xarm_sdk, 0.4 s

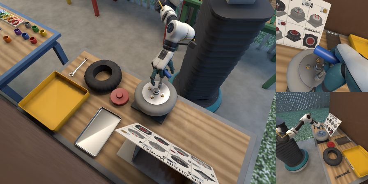R 435 -416 207, 22 16 -96, 68 -73 4, 67, tips 15 -12 123, 21 34 76, 4 106 125, -10 38 58, -22 39 57. Base. Camera 921 -519 887, -51 -3 -86, -3 100 -1
arm.set_servo_cartesian([434.5, -416.4, 206.5, 177.8, -15.6, 43.4])
arm.set_gripper_position(595)
arm.move_thumb(15.2, -11.9, 122.8)
arm.move_index(20.9, 34.2, 76.1)
arm.move_middle(3.9, 106.4, 125.2)
arm.move_ring(-10.0, 37.9, 58.3)
arm.move_little(-22.2, 38.5, 57.4)
base.move(0.0, 0.0, 0.0)

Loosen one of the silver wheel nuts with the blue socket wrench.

arm.set_servo_cartesian([431.1, -413.7, 205.6, 177.9, -16.1, 58.3])
arm.set_gripper_position(592)
arm.move_index(21.0, 32.8, 75.5)
arm.move_middle(3.9, 106.6, 125.2)
arm.move_ring(-9.8, 37.8, 59.4)
arm.move_little(-19.3, 38.2, 50.6)
base.move(-0.1, 0.0, 0.0)
